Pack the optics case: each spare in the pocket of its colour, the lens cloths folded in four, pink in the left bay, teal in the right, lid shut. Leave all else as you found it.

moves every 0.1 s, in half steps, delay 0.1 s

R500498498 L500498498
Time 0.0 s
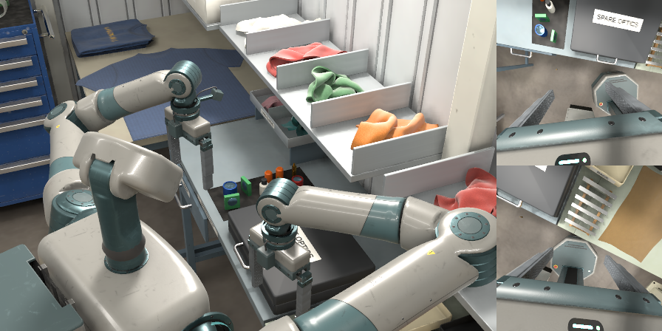C535 R510745474500600500562500422128e583668431 L460729568500600500563500422128e385698581

B500503495
B502510481
R498500498 L498498498 B504520463
R498500500 B506528447
B507534437
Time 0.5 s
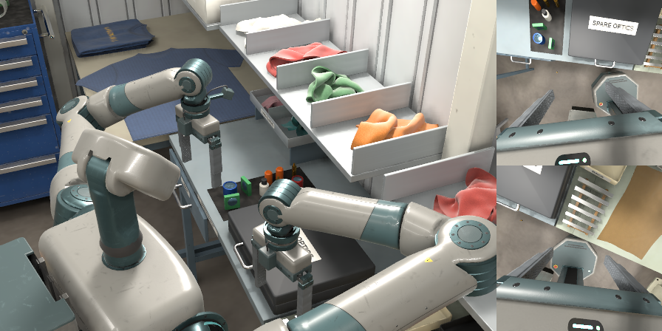C535 R512745473500600500555500416128e580668424 L471729571500600500555500417128e396698591

B507536433
B507535434
L499496494 B506531442
B505524456
B503514474
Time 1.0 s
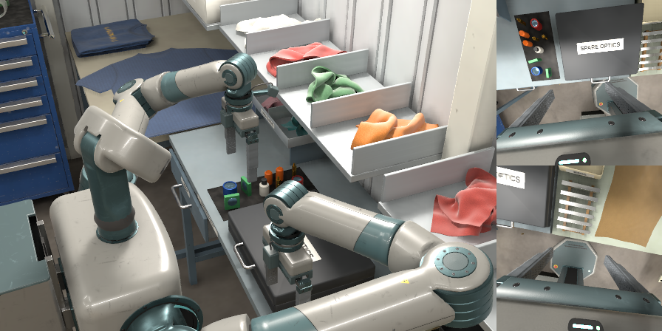C535 R514745472500600500536500407128e570668409 L495729577500600500536500407128e427698611

B501507490
B500511499
B500524501
B500539500
B500551500
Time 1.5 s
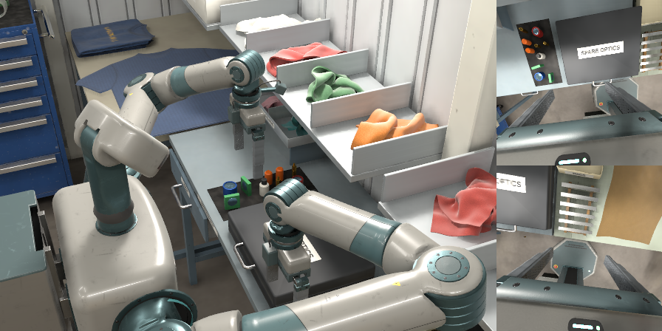C535 R512745478500600501534501406128e567668416 L494729583500600500535501406128e426698621

B500559500
B500562500
B500560500
B500556501
B500548501
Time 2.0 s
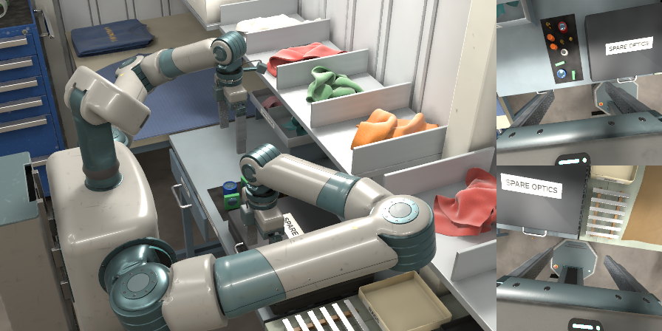C535 R501745509500600500534500406128e556668445 L483729614500600499535500406128e416698649

B500537500
B500524500
hold
hold
hold
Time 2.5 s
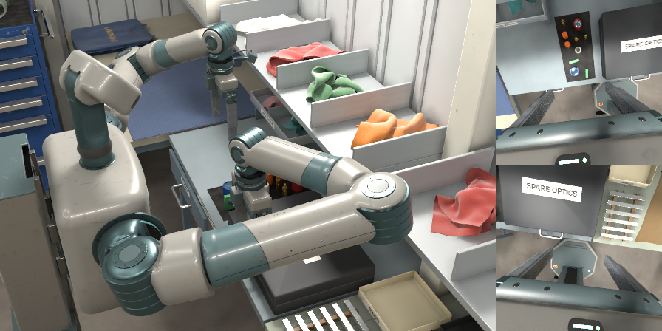C535 R497745519500600500534500406128e553668455 L479729624500600500535500406128e413698660

hold
hold
hold
hold
hold
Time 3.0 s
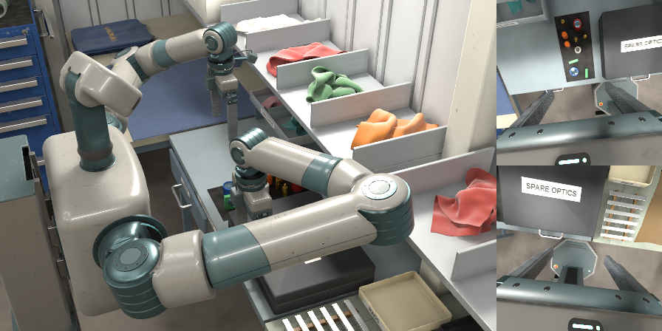C535 R497745519500600500534500406128e552668456 L479729624500600500535500406128e412698660

hold
L498498498 B500504500
B499515500
B499531500
B498545500
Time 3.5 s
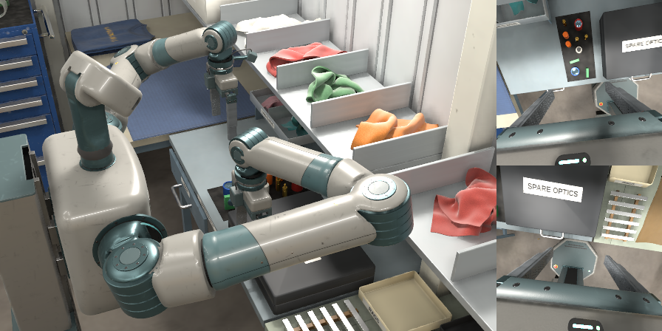C535 R496745523500600501534501406128e550668461 L478729628500600500535500406128e409698665

B497554500
B497558500
B498557500
B498551500
B498540500
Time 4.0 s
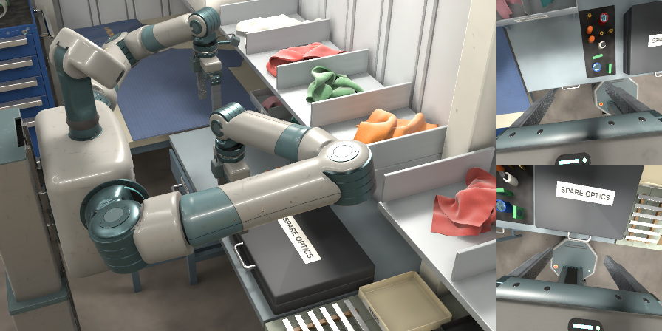C535 R484745551500600500534500406128e539668487 L466730656500600499535499406128e399698691

B499526500
hold
hold
B500500500
B500502500
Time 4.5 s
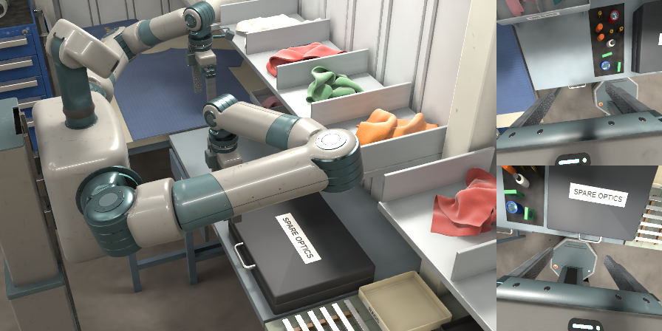C535 R482745555500600500534500406128e537668492 L464729660500600500535500406128e397698697

B499504500
B499505500
B500506500
B500506500
B500507500
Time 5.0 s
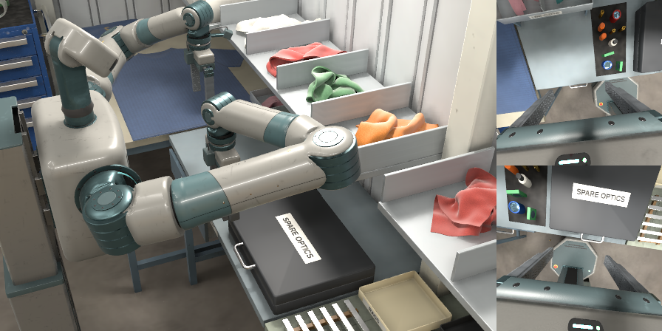C535 R480745559500600500534500406128e536668495 L462729663500600500535500406128e395698699

B500508499
B500508500
B499509500
B499510500
B499510500
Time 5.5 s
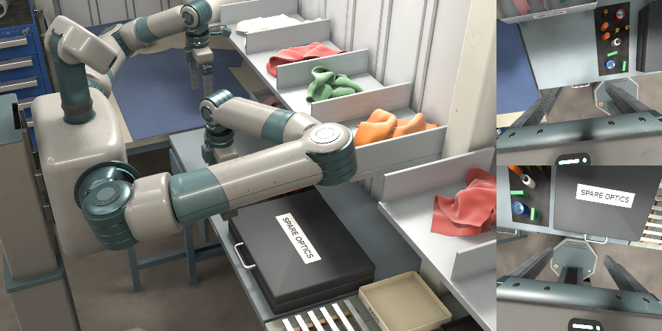C535 R479745562500600500534500406128e534668499 L461729667500600500535500406128e393698703

B500510500
B500511500
B500511500
B499511500
B499511500
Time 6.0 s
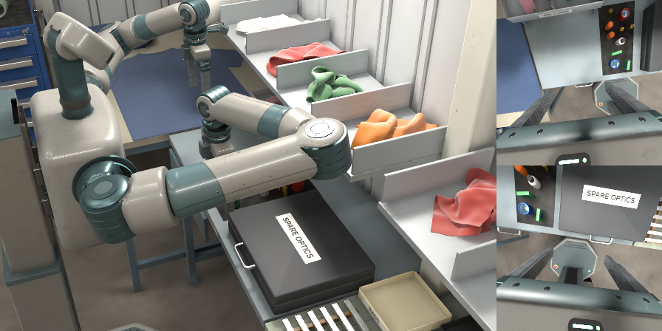C535 R477745568500600500534500406128e532668504 L459730673500600500535500406128e391698708

B499512500
B500512500
B500511500
B500511500
B499510500
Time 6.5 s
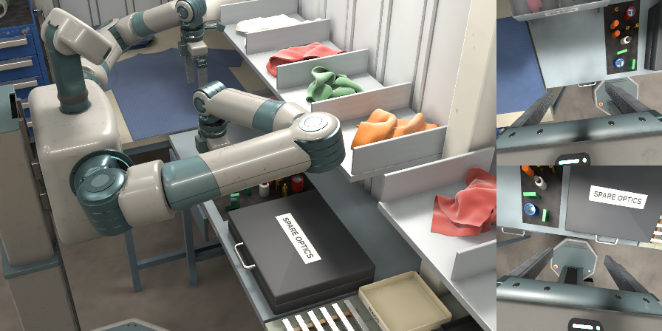C535 R475745573500600500534500406128e530668510 L457730678500600500535500406128e389698714

B499510500
B499509500
B500509500
B500508500
B500508500
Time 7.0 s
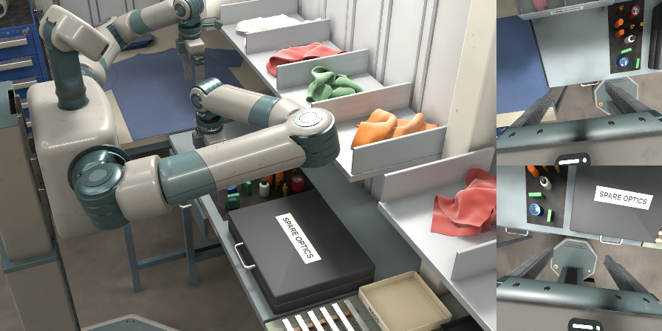C535 R473745577500600500534500406128e528668514 L455729682500600500535500406128e387698718

B500507500
B500506500
B499505500
B499504500
B500503500
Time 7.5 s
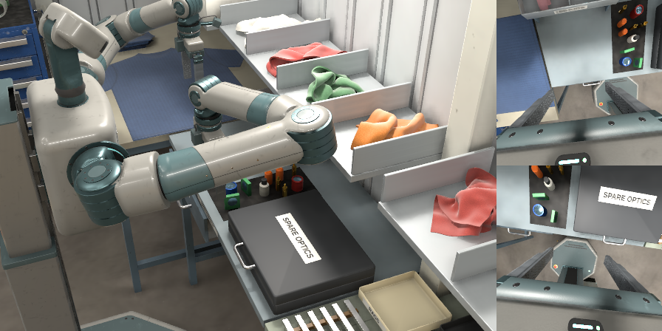C535 R471745580500600500534500406128e526668517 L453729685500600500535500406128e386698721

hold
B500501500
hold
hold
hold
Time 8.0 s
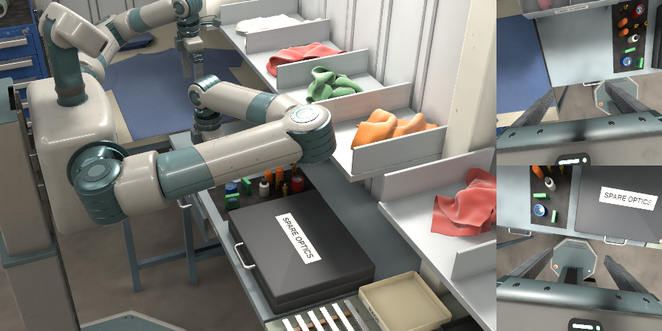C535 R471745581500600500534500406128e526668517 L453729685500600500535500406128e386698722

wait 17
L498496498
R498500498 L498492498
Re502500502 L498486498e502490500
Re504498503 L498478498e502482500
Re505494505 L499472496e502472500
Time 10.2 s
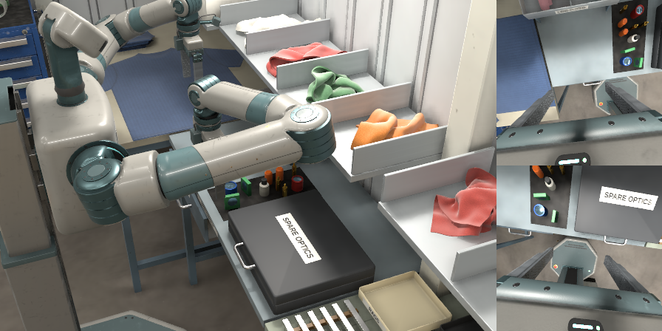C535 R471745581500600500534500406128e526668517 L453728686500600500535500406128e386697721

Re505494505 L499464496e502466500
Re505492505 L499458496e502460500
Re505492505 L498452498e502456500
Re505490505 L498448498e504454501
Re505490505 L498444498e506452499
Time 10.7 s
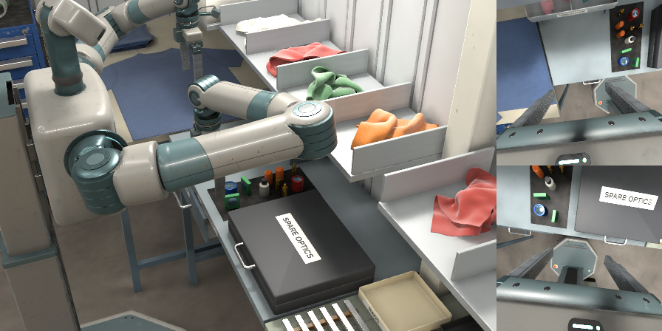C535 R471745581500600500534500406128e527666519 L453720685500600500535500406128e386689722

R498500498e505490505 L498440498e506450499
Re505490505 L498436498e506446499
Re503488505 L498436498e504444499
Re503488505 L498438498e504444499
Re503488505 L498440498e502444500
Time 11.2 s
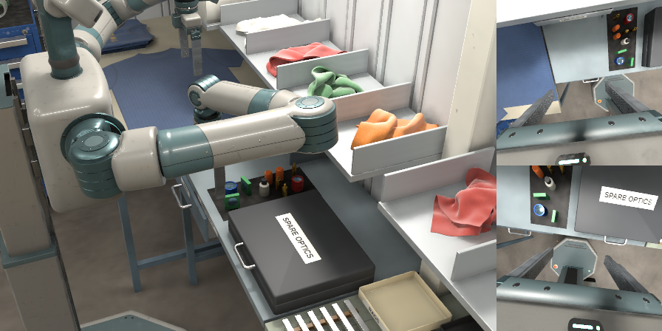C535 R471745581500600500534500406128e528663520 L453709686500600500535500406128e386679721

Re502488502 L498442498e502442498
Re502486502 L499446496e498442500
R499498496e500488502 L499450496e498444500
Re500488502 L499454496e500452500
Re500492500 L498460498e500462500
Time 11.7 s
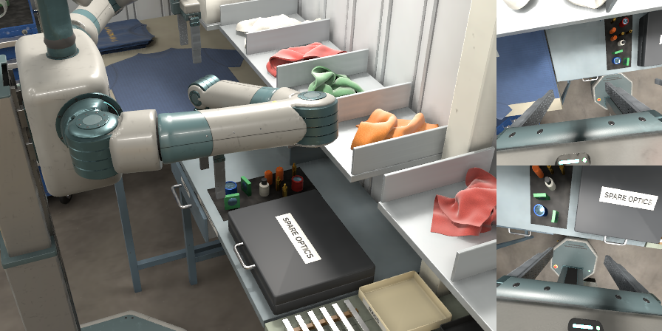C535 R471745580500600500534500406128e528661520 L453699685500600500535500406128e386668721

R498496498 L498466498e502470500
Re500494500 L498474498e504478499
L499482496e502486500
hold
hold
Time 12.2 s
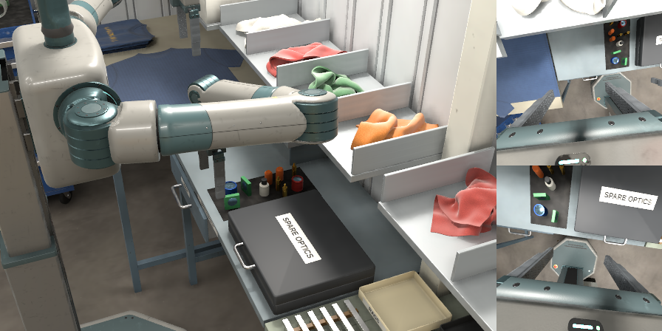C535 R471745580500600500534500406128e528660521 L453695685500600500535500406128e386663721

hold
L498496498
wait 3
R498500500
R497502504502498500500
R496504509506494501500
R496506513508492501500e499524494
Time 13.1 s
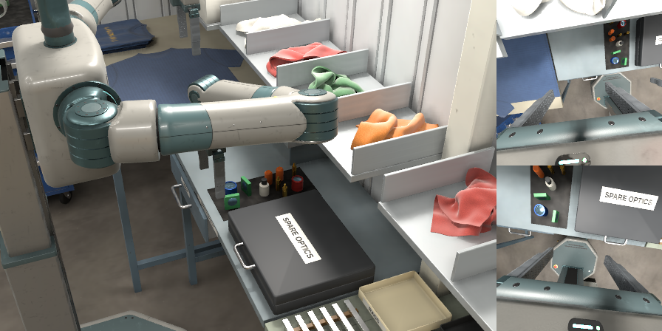C535 R471745581500600501535501406128e528660521 L453694686500600500535500406128e386663721

R492510519512488500500e500536490
R491512525514488501500e500542488
R490516531518484501500e496552487
R489516537520482500500e497556485
R489516541522480500500e495564481
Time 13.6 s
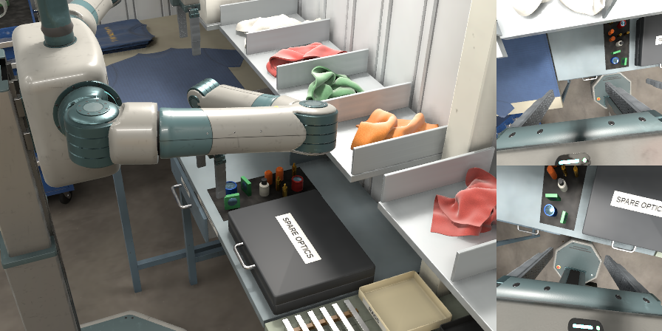C535 R470748587499599510543510410128e528668519 L453694686500600500535500406128e386663722

R488516545527478499500e492570478
R487518548529478497500e488578477
R486516552531478496500e486584475
R488516557534476494500e480590474
R490514557536476492500e475594469
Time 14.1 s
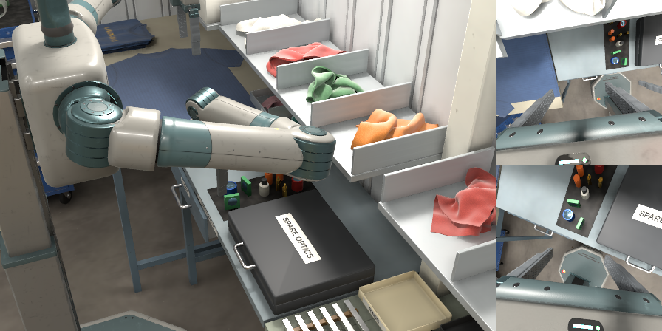C535 R467751596497596527556524421128e526683515 L453694686500600500535500406128e386663722

R492510557537476488500e472598464
R496508556537478486500e466602461
R498506555538480483500e461606460
R503504551538482479500e455608455
R510502547539484475500e448610450
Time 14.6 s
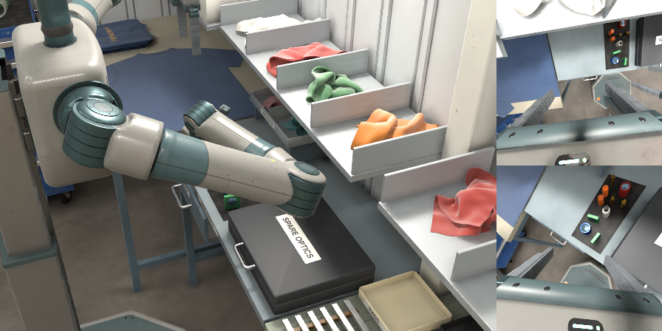C535 R467754608500587549570535438128e519702509 L453694685500600500535500406128e385663722

R515500541538486472500e441610446
R520498534536488468500e433608443
R526498527535490466500e428606440
R534498516532494461500e420602437
R537498507528496456500e414600436
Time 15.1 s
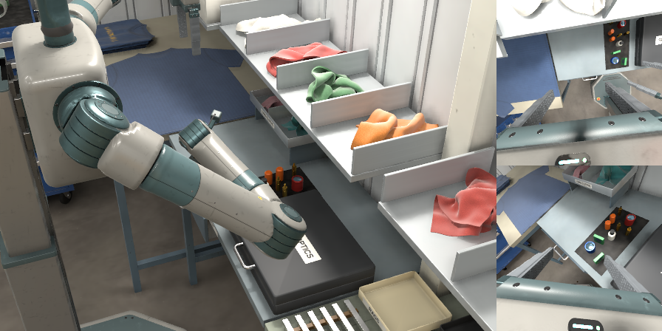C535 R471754615511572568582533453128e507722498 L453694686500600500535500406128e385663722

R542498493525500454500e407594432
R546500482519502451500e401590431
R548500470516506448500e397582430
R550502458510508445500e393576430
R548502448504510444500e389568427
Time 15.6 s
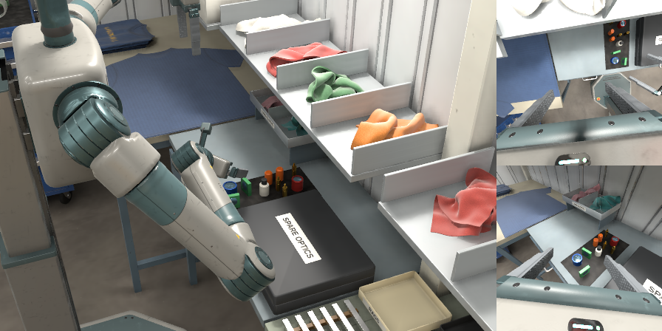C535 R480754612532557576589511455128e489738485 L453694686500600500535500406128e386663722

R546502437498510443500e385560428
R546504427494512442500e383552426
R542504416488514441500e383544426
R537504409484514442500e385538428
R532502404478514443500e385530430
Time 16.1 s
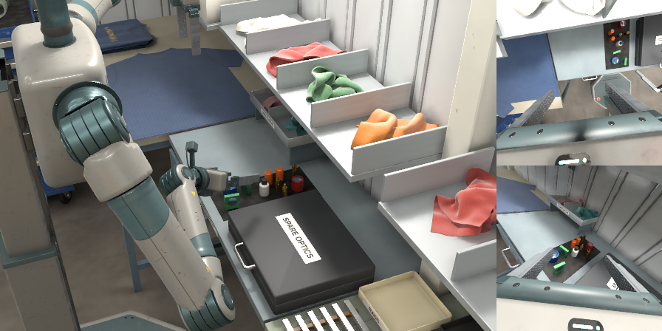C535 R488755599556543571583476450128e468748471 L453694685500600500535500406128e386663722

R527500399474514442500e386522432
R521498398470514444500e388514435
R515496397467514445500e392506435
R509494398465514449500e397500441
R502492399464514451500e401496441
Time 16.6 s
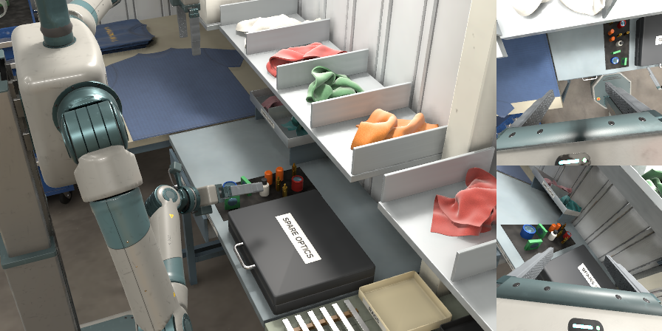C535 R493755580575532558563439452128e447751458 L453694685500600500535500406128e386663721

R498490400462512454500e406492444
R493486405461510456500e412488447
R490484411461510458500e418484450
R487482416462508461500e423480455
R485482424462508463500e428480458
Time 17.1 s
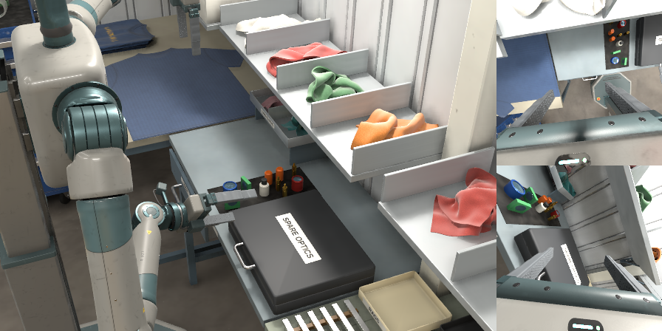C535 R492752562586522546539414469128e430748448 L453694685500600500535500406128e386663721

R484480430463508467500e436480462
R483480438467506470500e441480467
R482482444468506474500e449478470
R483482450472504477500e454480473
R484484456473504479500e460480476
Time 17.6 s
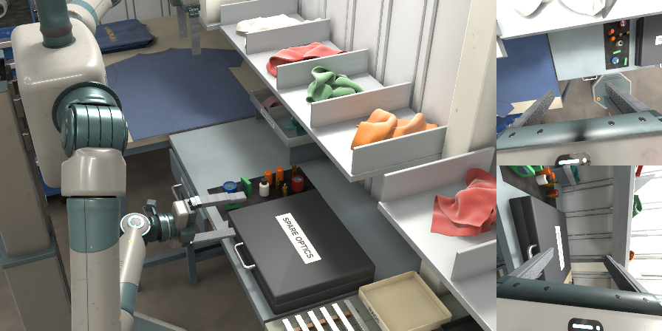C535 R488749551591514538520403489128e419744441 L453694685500600500535500406128e386663721

R484484463477504482500e465484479
R487486469481504484500e472486485
R488488475486502487500e478490488
R491492480490502490500e483492491
hold
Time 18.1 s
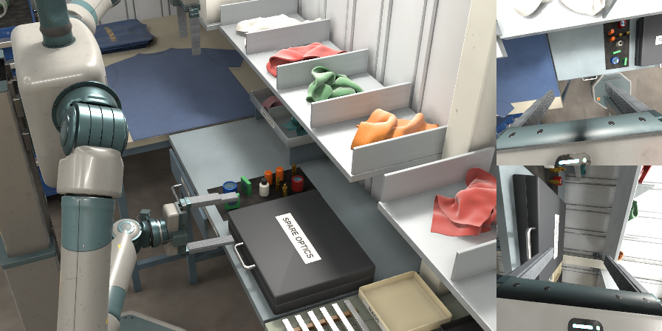C535 R486747545593510535510401501128e414741437 L453694685500600500535500406128e386663721

hold
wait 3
R498498498
R497498495
R497496495
hold
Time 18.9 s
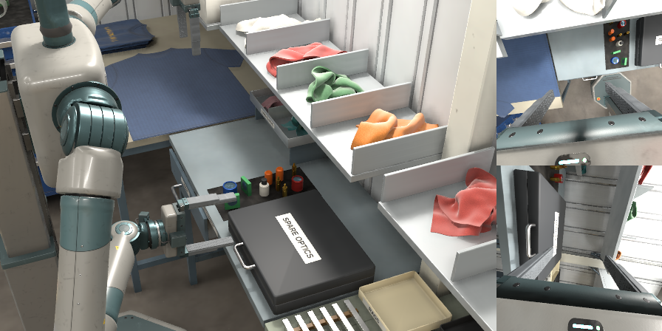C535 R486746544593509535509400502128e413741437 L453694685500600500535500406128e386663721

hold
hold
R498514498498500500460
R498534500498500502460
R496562501497500504460
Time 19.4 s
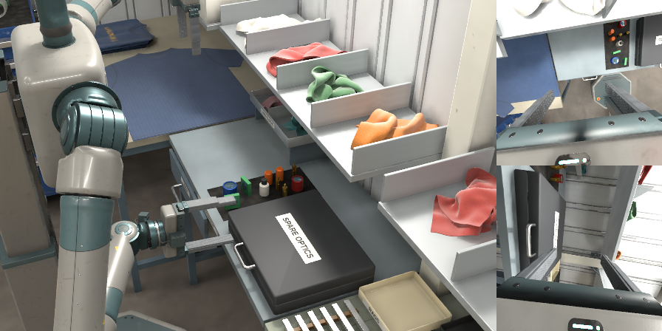C535 R486748544593509535509400503088e413741437 L453694685500600500535500406128e386663721

R493584503499500506460
R493600503499500508465
R493608505499500508500e501512516
R493610505496500509500
R493608505
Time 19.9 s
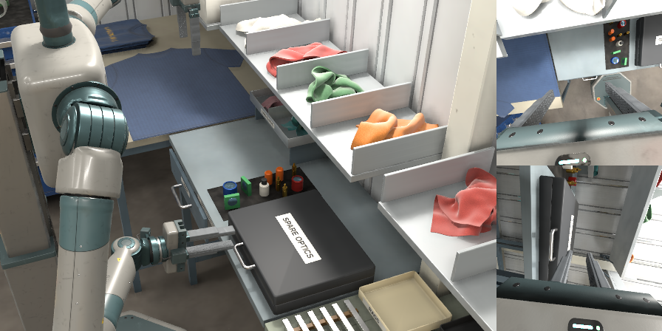C535 R485766545593513534513401504035e412742439 L453694685500600500535500406128e386663721

R493594503497500508500
R494576501
R496548499499500506500
hold
hold
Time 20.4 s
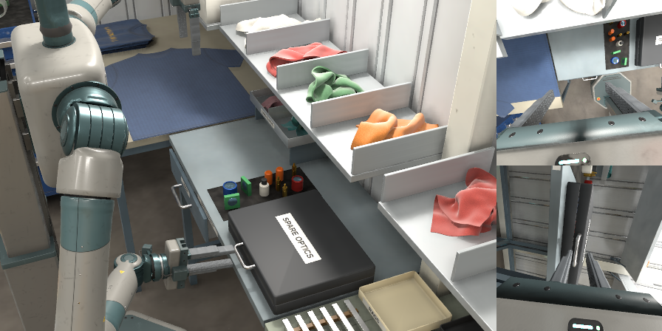C535 R484780546592517534516401505035e412744442 L453694686500600500535500406128e386663721

R498502498
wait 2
R508502501
R517504505
R533508510
R542512514
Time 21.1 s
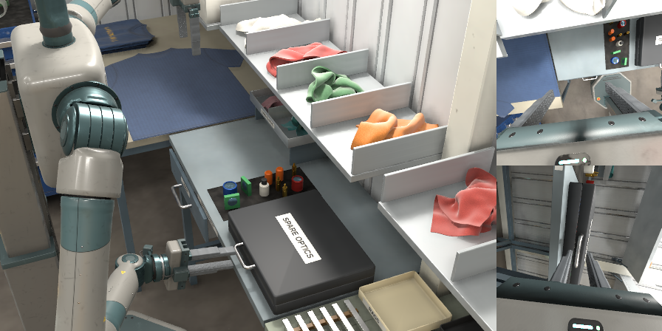C535 R485781546592518534517402506035e413745443 L453694685500600500535500406128e386663721

R544510514
R538508513
R525506507
hold
hold
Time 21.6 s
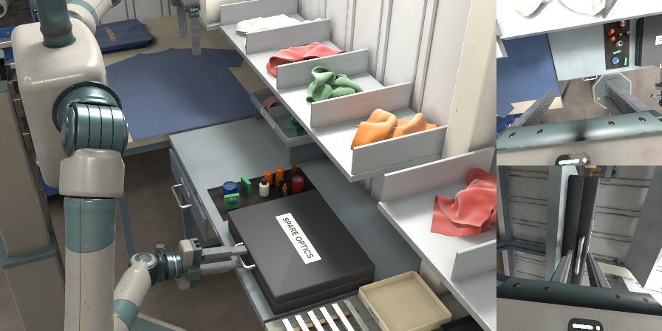C535 R493783549592518534517402506035e416747446 L453694686500600500535500406128e386663721

hold
hold
hold
R498498498500500500496
hold
R498498498500500500496
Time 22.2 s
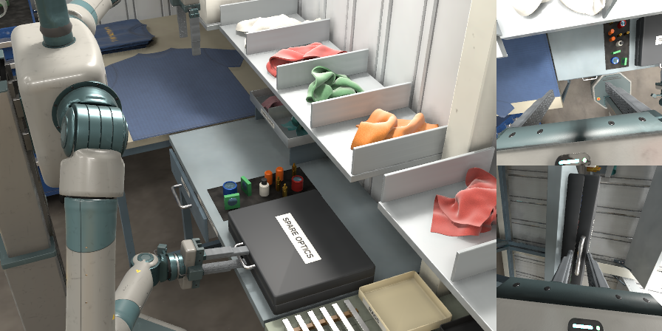C535 R493783549592518534517402506031e416747446 L453694686500600500535500406128e386663721

hold
R500500498500500500496
hold
R500498500500500500496
R498498500e508500499
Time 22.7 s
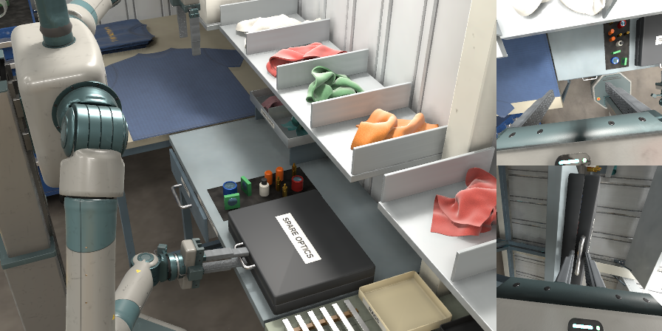C535 R493783549592518534517402506020e417747446 L453694686500600500535500406128e386663721

R498498500500500500496
hold
R498500498500500500496
hold
R498498498500500498497
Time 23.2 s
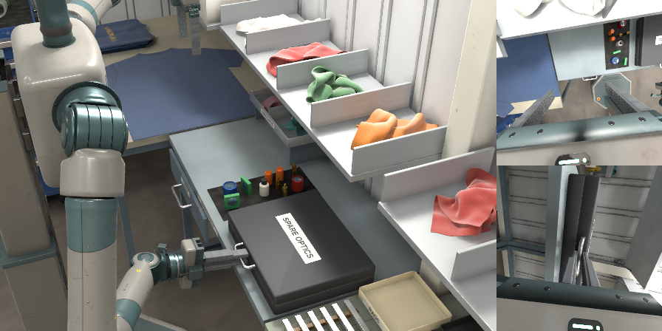C535 R493783549592518534517402506012e417747446 L453694685500600500535500406128e386663721

hold
R500498498500500498497
hold
hold
R500498498500500500506
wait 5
R500486498502500498500
R502470498
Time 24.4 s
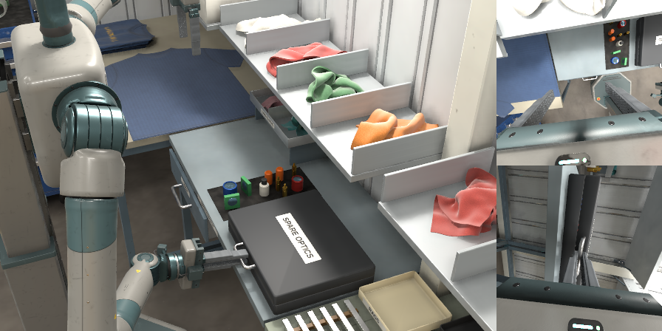C535 R493783549592518534517402506010e417747446 L453694686500600500535500406128e386663721

R506448501503500494500
R510430502503500492500
R514418503504500491500
R517414505504500491500
R521412506504500489500
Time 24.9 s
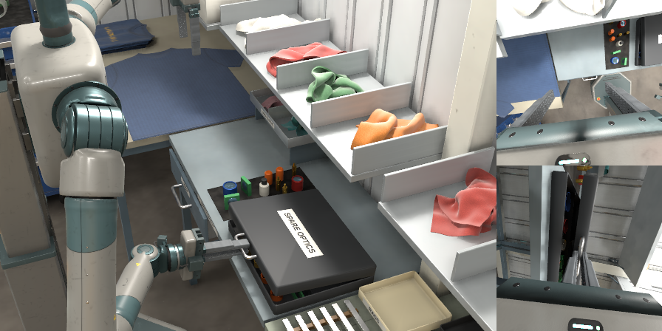C535 R494771550593514535514401505010e418746444 L453694685500600500535500406128e386663721

R525412509504500489500e522502502
R529414509504500489500e528504505
R530416512504500489500
R534418512504500489500
R538418513504500489500
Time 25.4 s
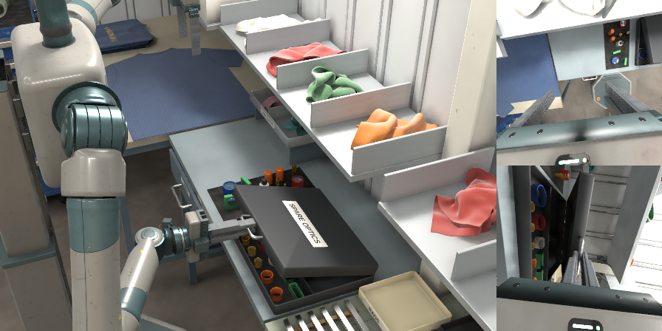C535 R500755552594508535507400502010e422747445 L453694685500600500535500406128e386663721

R540420513504500491500
R544422516504500491500
R546424517504500489500e547510521
R549428519504498487500e553510524
R553432520504498487500e557510525
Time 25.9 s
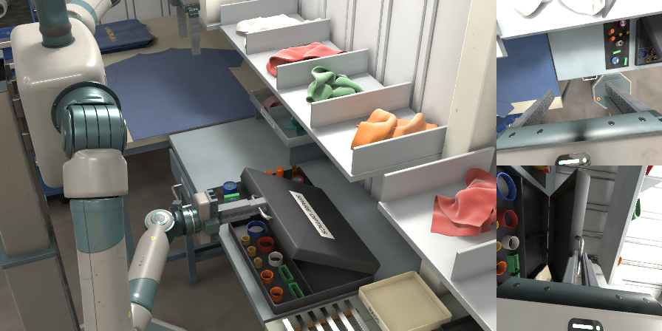C535 R507740555594502534502400500010e428749449 L453694685500600500535500406128e386663721

R555436520502498488500
R551446520502500490500
R544458516501500492500
hold
hold
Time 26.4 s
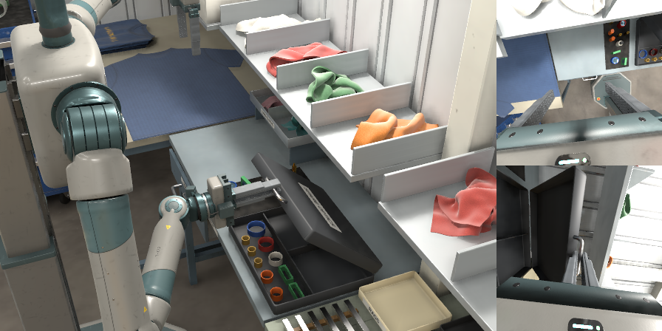C535 R516730558594496534497400498010e436751453 L453694685500600500535500406128e386663721

R508498503
hold
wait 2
R511494504498498498500
R521484508
R536468515
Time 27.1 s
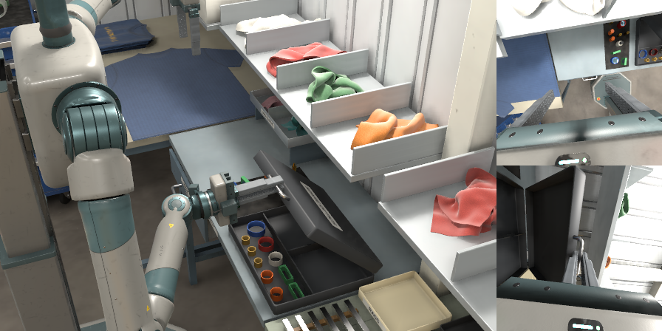C535 R517729558594495534496400497010e438751454 L453694685500600500535500406128e386663721

R549458519499498496500
R561452523
R567454524501498494500e573496534
R568458527e575494534
R570460527e575492534
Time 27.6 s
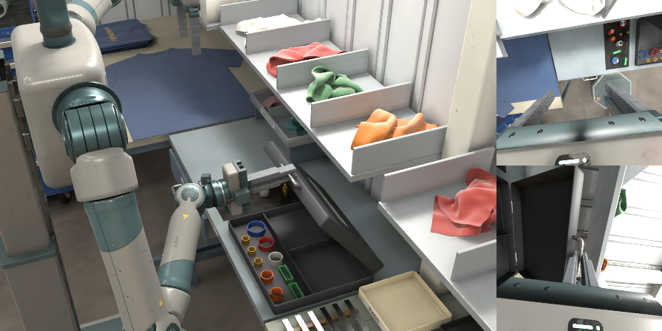C535 R527721562594493535494400496010e449751460 L453694685500600500535500406128e386663721

R574466528499500496500e573490534
R576470528
R578474529499500496500
R578478529
R569484525
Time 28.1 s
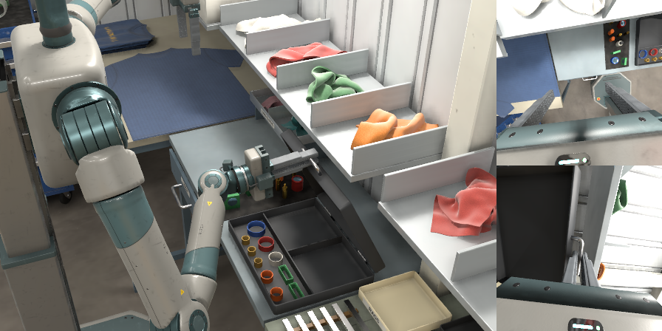C535 R541714567593491534492400496010e462749467 L453694685500600500535500406128e386663721

R555492520
R536498513498500500500 L500498498
hold
hold
hold
